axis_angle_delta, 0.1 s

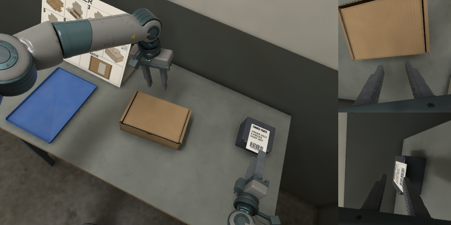R 586 -511 110, 93 -30 -21, -20 7 -98, 37. L 758 -103 149, 3 -22 -98, 12 97 -21, 48. Camera 266 -156 806, 51 -2 -86, 20 -97 14

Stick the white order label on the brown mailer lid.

right position: 0.4 -0.1 -1.9; rotation: -0.22 -0.64 0.73 6.1; gripper: 3.0
left position: 0.0 0.0 0.0
